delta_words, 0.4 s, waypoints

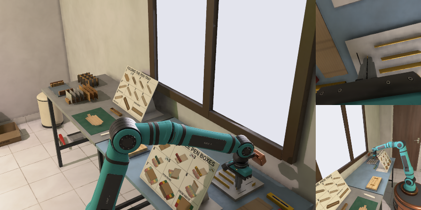R 367 1079 1339, 0 100 0, -56 0 83, 1. Base. Camera 1115, -1 43 90, 100 2 0

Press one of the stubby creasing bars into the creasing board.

R right 1 up 11 tipaway 0 close 1 B500500500
